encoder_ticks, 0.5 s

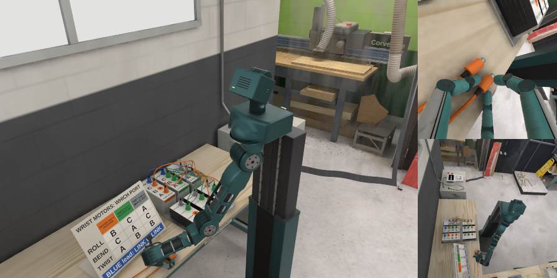R joints 18 25 52 -43 -85 -152, 347 -215 24, -73 -12 -67, -44 83 34, 29, tips 0 -23 152, 19 11 152, -19 11 153. Torso joints 773. Base. Camera 852 757 1252, -54 -69 -48, -78 62 -2
2248,2336,2639,1556,1080,319,29,0,-23,152,19,11,152,-19,11,153,773,0,0,2048

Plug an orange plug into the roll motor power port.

2248,2341,2619,1556,1091,329,29,0,-23,152,19,12,152,-20,11,153,773,0,0,2048
